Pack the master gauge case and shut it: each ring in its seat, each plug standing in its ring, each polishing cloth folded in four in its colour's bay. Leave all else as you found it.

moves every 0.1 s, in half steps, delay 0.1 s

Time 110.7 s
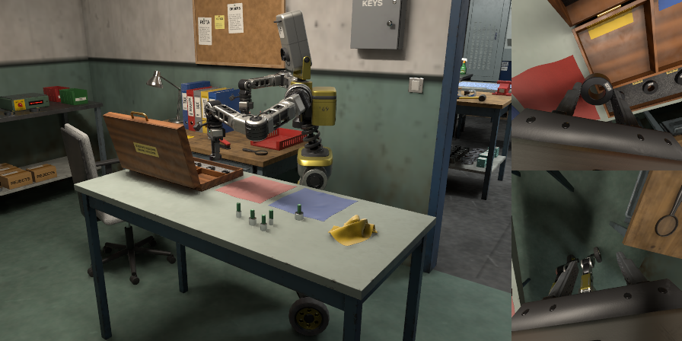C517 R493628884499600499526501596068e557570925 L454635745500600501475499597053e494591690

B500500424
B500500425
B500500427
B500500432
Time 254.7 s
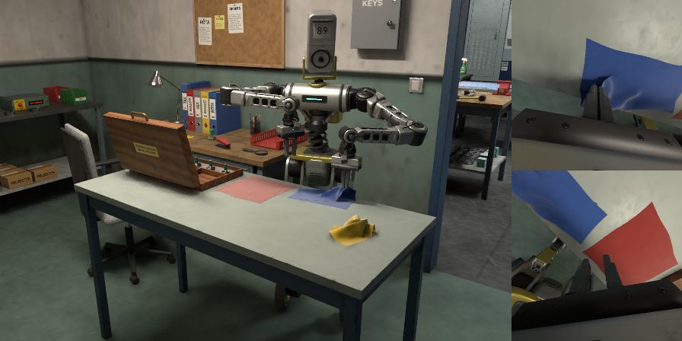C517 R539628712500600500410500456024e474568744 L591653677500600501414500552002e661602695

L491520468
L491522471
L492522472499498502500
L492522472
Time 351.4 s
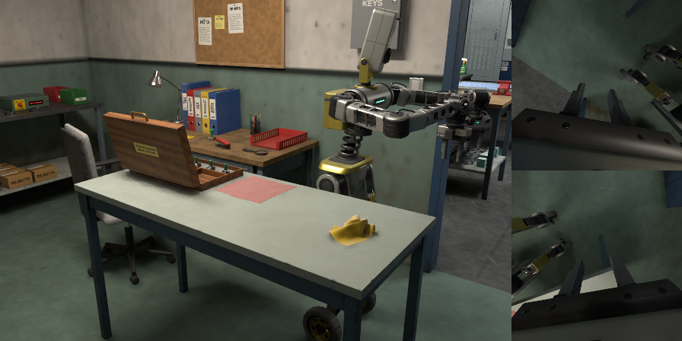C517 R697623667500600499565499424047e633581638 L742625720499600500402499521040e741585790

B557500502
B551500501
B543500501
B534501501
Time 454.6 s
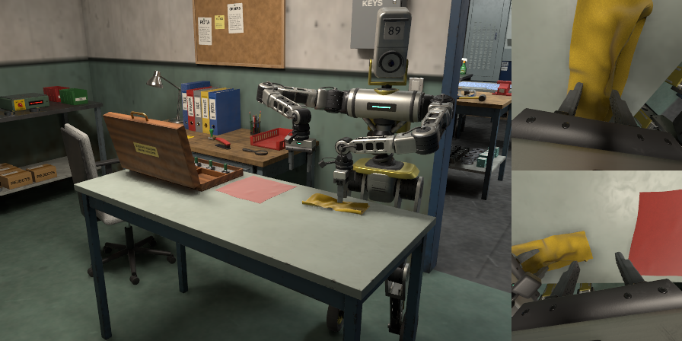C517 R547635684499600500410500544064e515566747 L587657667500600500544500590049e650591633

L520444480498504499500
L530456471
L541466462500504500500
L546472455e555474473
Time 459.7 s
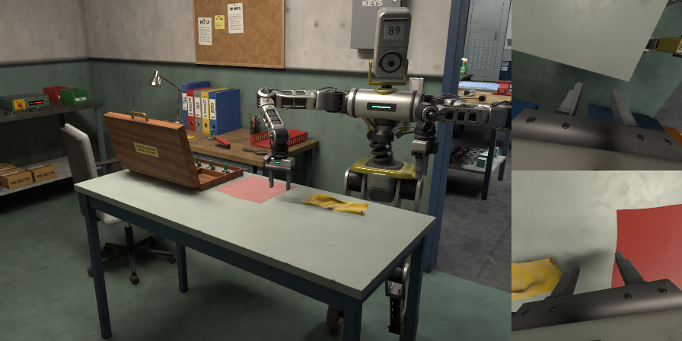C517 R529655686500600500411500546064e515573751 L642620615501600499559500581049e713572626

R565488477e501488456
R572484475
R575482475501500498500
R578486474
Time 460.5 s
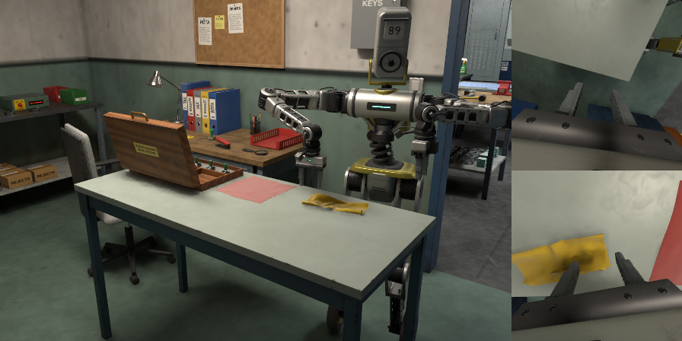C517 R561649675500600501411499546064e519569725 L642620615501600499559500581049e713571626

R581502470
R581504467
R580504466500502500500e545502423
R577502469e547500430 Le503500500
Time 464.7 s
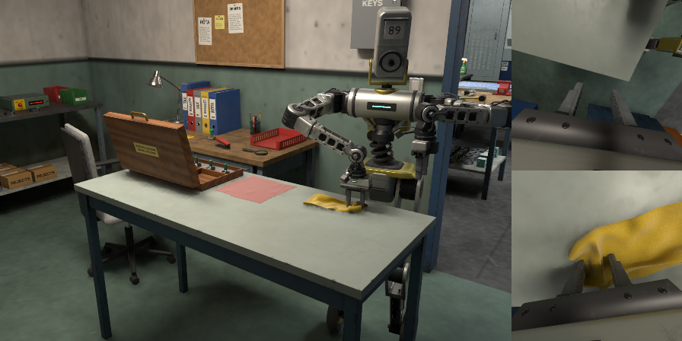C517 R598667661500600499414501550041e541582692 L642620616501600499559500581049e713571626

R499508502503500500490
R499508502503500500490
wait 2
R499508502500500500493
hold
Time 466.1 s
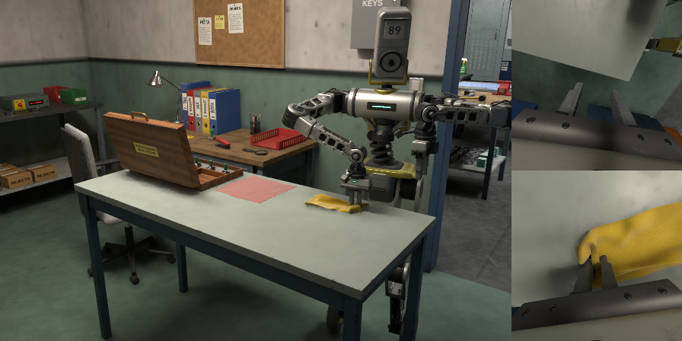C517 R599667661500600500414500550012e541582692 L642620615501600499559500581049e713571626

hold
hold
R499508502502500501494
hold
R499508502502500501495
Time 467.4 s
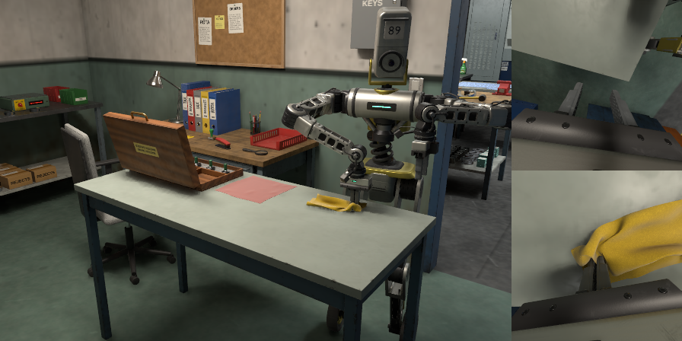C517 R598666661500600500414500550003e540581693 L642620615501600499559500581049e713571626

R492470503
R493466505
R493466505
R495468506503500500500
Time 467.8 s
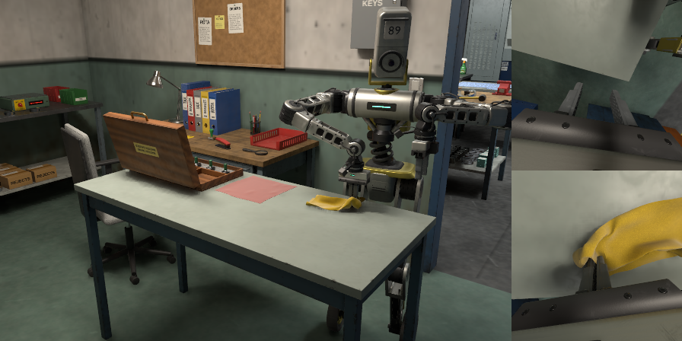C517 R596659662500600500414500550003e537577695 L642620615501600499559500581049e713571626

R496470505
R497476500
R497484500
R499492502
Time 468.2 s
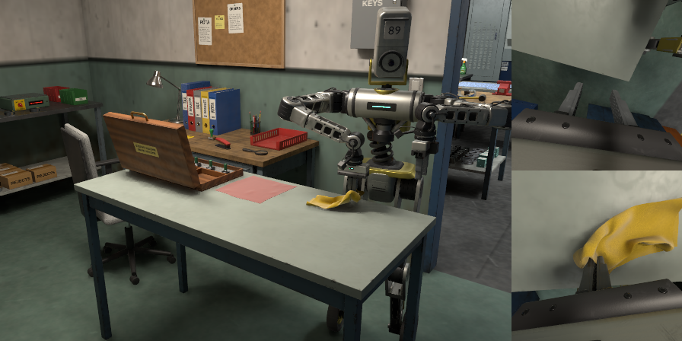C517 R595654663500600501414500550003e536575696 L642620615501600499559500581049e713571626

hold
hold
hold
L496508505505500507500
L494518510509500511500
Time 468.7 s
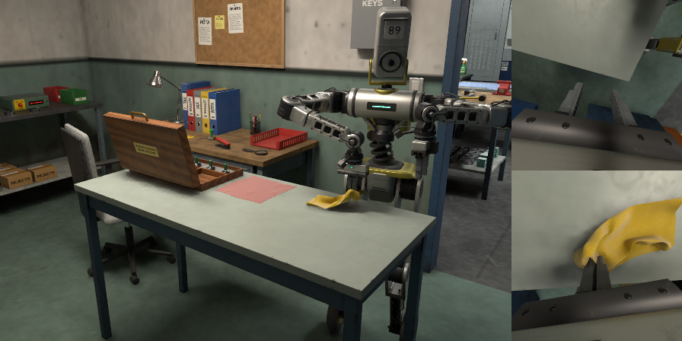C517 R595654663500600501414500551003e536574696 L642620616500600499559500581049e713571626

L488526516513500516500
L485530521516498522500
L485532521517498523500
L484532518517498523500
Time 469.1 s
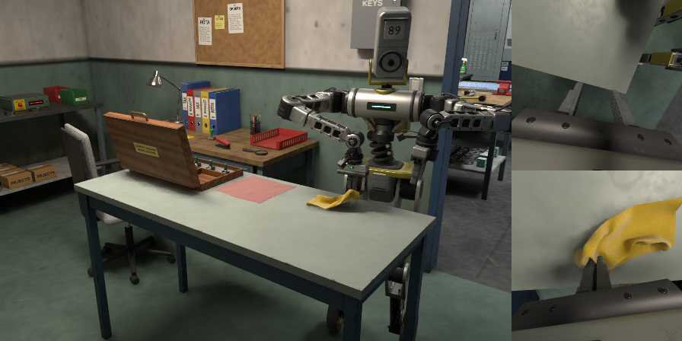C517 R595654663500600501414500551003e536574696 L639627620485598511558500581049e718577628

L486532519516498524500
L487532518514498523500
L491526516513498516500
L494516510509500511500
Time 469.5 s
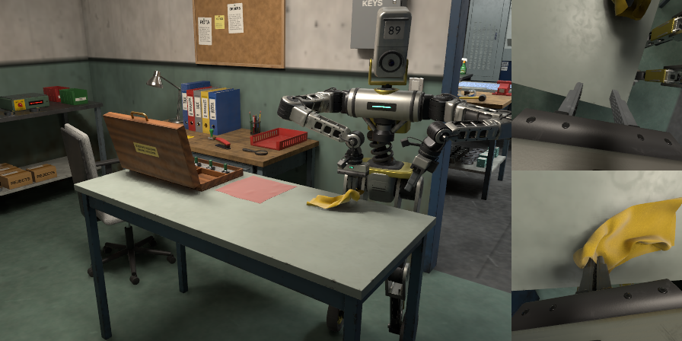C517 R595654663500600501414500551003e536574696 L636634624469593522557500582049e723582631

L498506506505500507500
hold
hold
hold
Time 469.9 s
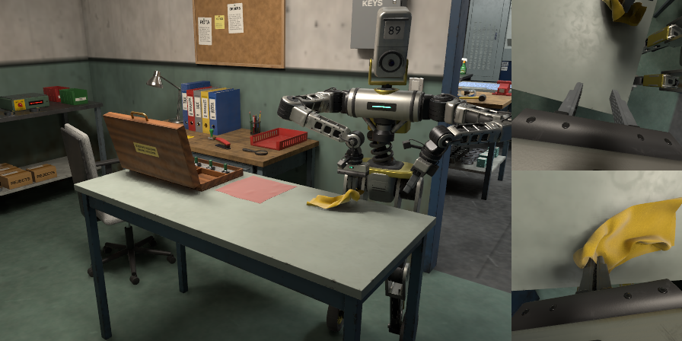C517 R595654663500600501414500551003e536574696 L636635625466591524557500582049e724582631

R496492502
R490484502
R485474505
R481470507499500502500e484474518
R479466509e486472519
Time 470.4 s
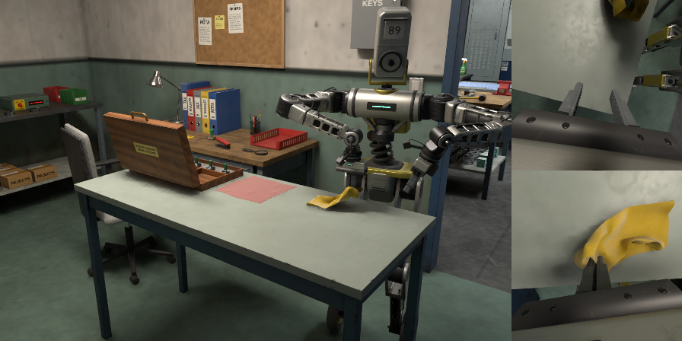C517 R593649664500600500414500551003e534571699 L636635625466591524557500582049e724582631

R478464510e482476524 L500502500
R478462510e483478525
R479464509
R482468508
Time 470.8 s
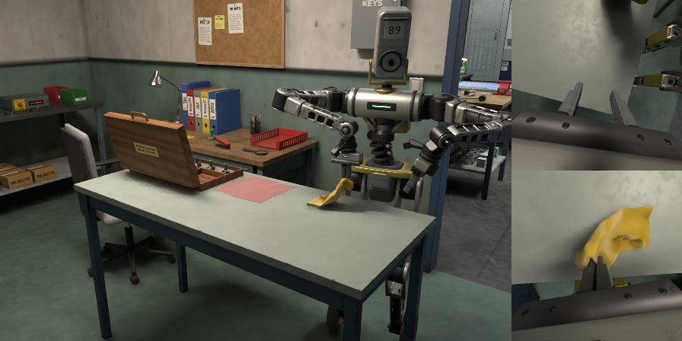C517 R588641666500600500414500551003e530566704 L636635625467591524557500582049e724583631

R484472510
R488478508500500500500
R490484502
R496492502
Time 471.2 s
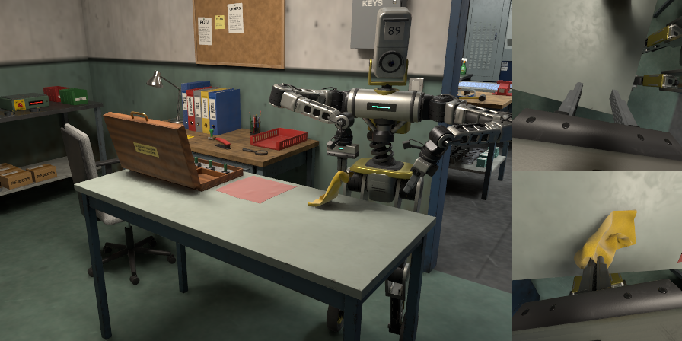C517 R585636667500600500414500551003e528563708 L636635625467591524557500582049e724583631

hold
R500500500
hold
R498498499
R493488502
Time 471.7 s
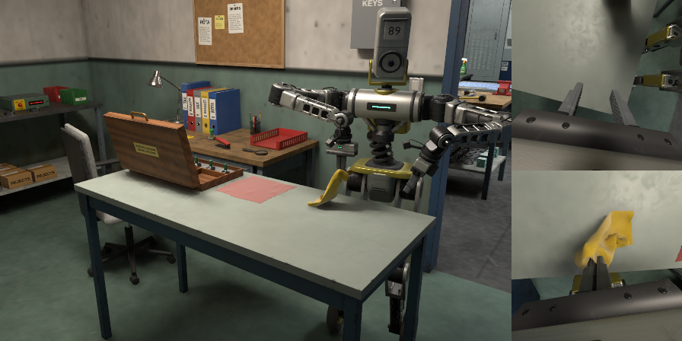C517 R584635667500600500414500551003e528563708 L636635625467591524557500582049e724583631

R483474504
R476464506
R474456506
R471450506500498500500
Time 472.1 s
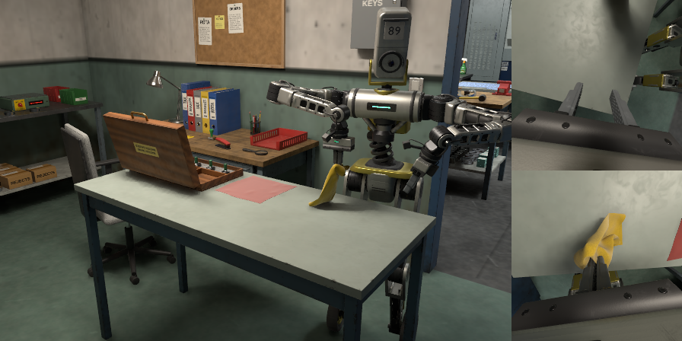C517 R581629668500600500414500551003e526561712 L636635625467591524557500582049e724583631

R469446505
R473444503e494474529
R477442499e497472521
R481440491500498500500e501476514
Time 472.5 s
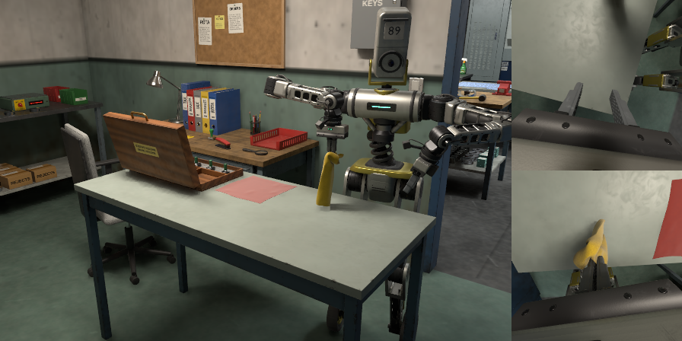C517 R574615669500600499413500550003e523555720 L636635625467591524557500582049e724582631

R482442487e503478508
R486448485502498501500
R490458487
R494468489500498500500
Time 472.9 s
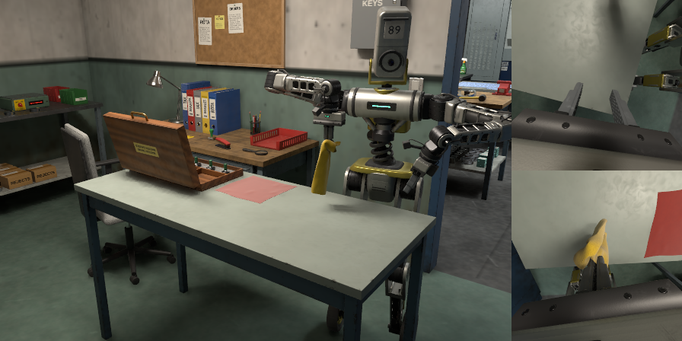C517 R571604666500600500413500549003e524551721 L636635625467591524557500582049e724582631

R494476492
R495488496
hold
hold
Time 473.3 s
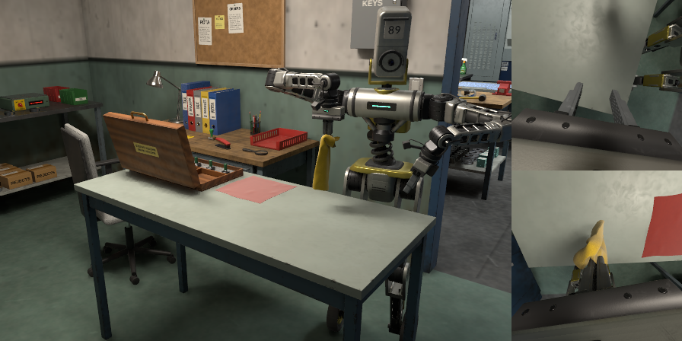C517 R570600665500600500412500548003e525550721 L636635625467591524557500582049e724582631

hold
hold
hold
hold
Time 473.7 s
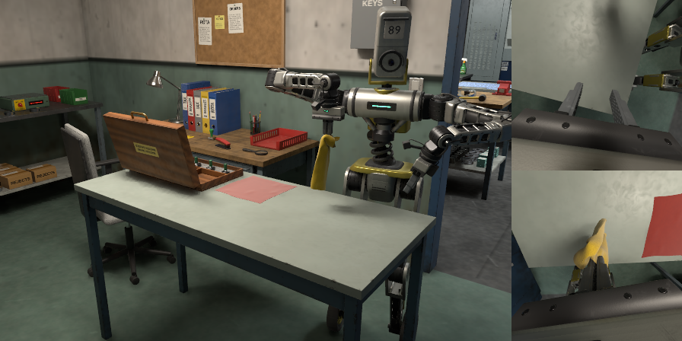C517 R570600665500600500412500548003e525550721 L636635625467591524557500582049e724582631

hold
hold
hold
hold
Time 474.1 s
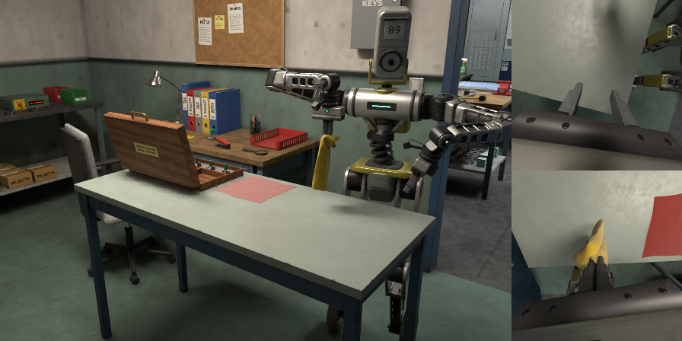C517 R570600665500600500412500548003e525550721 L636635625467591524557500582049e724582631

hold
L490492502502500501500
L478482504502502504500
L468472507503502505500
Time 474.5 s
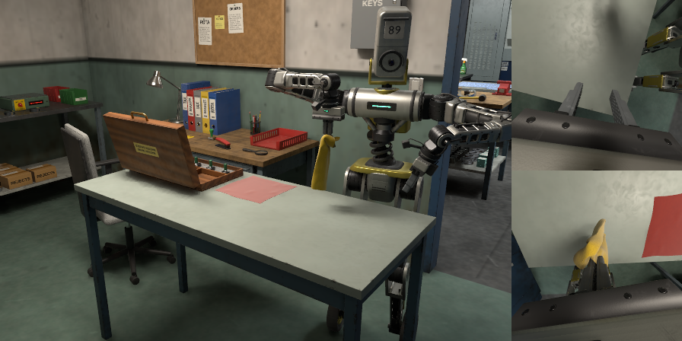C517 R570600665500600500412500548003e525550721 L634633625465591525557500582049e722582630

L462464507505502507500
L459462507506502508500
L458464509506502508500
L460462510505502507500
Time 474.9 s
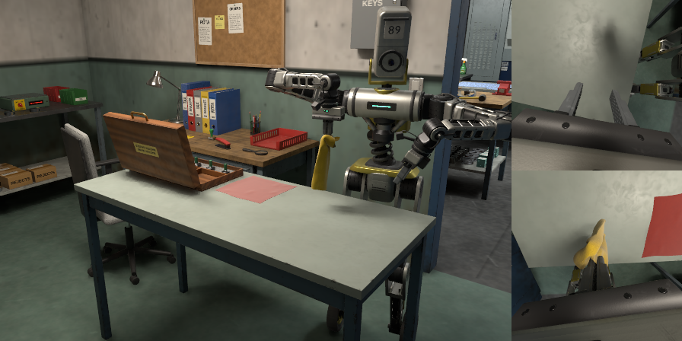C517 R570600665500600500412500548003e525550721 L625625627461587529559500581049e716581627

L462464510505502507500e475488489
L469472508505500507500
L481484507502500504500
L492492503
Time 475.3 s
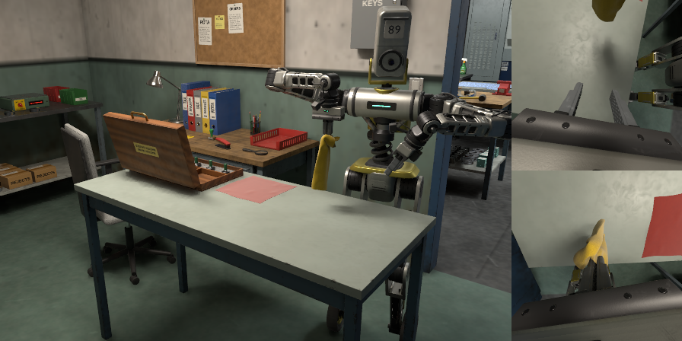C517 R570600665500600500412500548003e525550721 L618619629458585531559500581049e712579626

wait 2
L500500500
hold
B500500501
B500500505
B500500512
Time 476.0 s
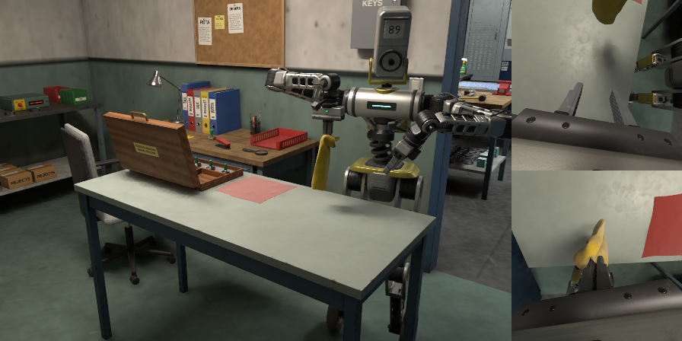C517 R570600665500600500412500548003e525550720 L618619629457585531559500581049e712579626

B500500520
B500500527
L503500500 B500500534
R501500498 B500500541
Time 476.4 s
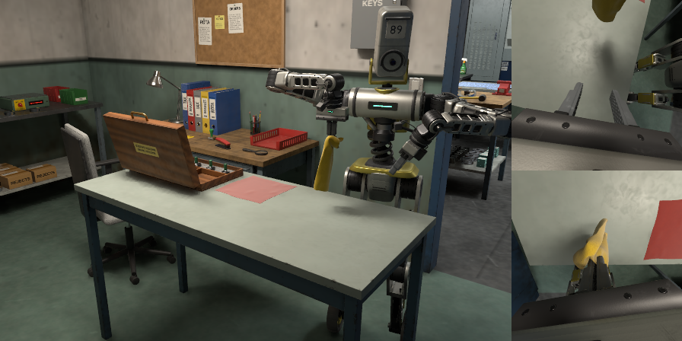C517 R575600660500600500409500542003e526550711 L625619627455585528553500585049e721579632

B500500548
B500500554
B500500559
B500500564
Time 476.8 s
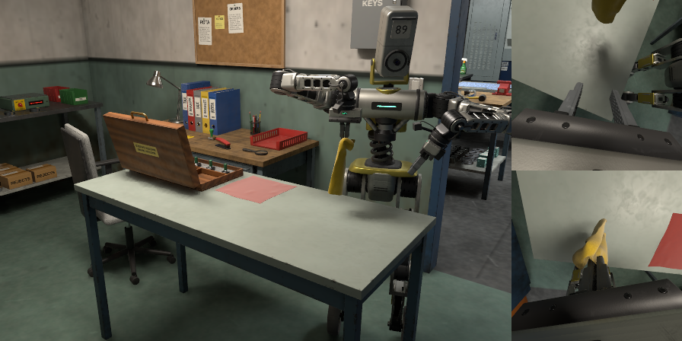C517 R587600650500600500404500527003e531550692 L642619626452585521540500592049e736579646

B500500569
B500500573
B500500576
B500500578
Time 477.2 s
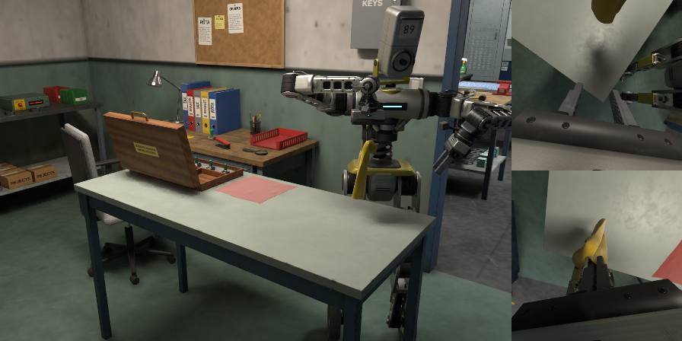C517 R606601640500600500400500506003e543550668 L665619628448585510519500598049e753579668

L502500501 B500500580
B500500582
B500500583
L500500500 B500500583
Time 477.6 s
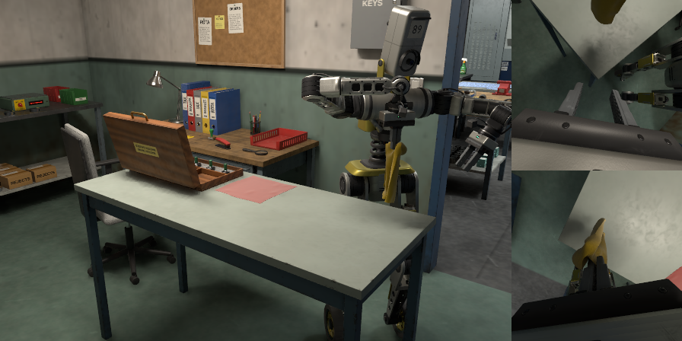C517 R627601634500600500401500485003e557550650 L688619635447585499498500600049e764579690

B500500581
B500500579
B500500578
B500500575
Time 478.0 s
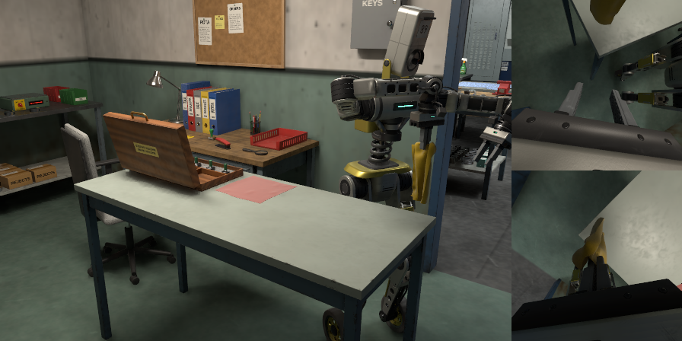C517 R655600633500600500409500458003e586550628 L713619651450585484470500595049e771579729

B500500571
R500500500 B500500567
B500500562
B500500557
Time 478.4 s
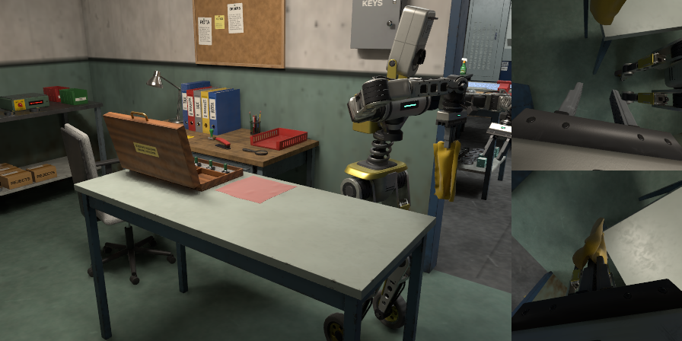C517 R676600638500600500421500439003e610550618 L729619668454585474450500587049e769579755

L498500499 B500500551
B500500545
B500500538
B500500531
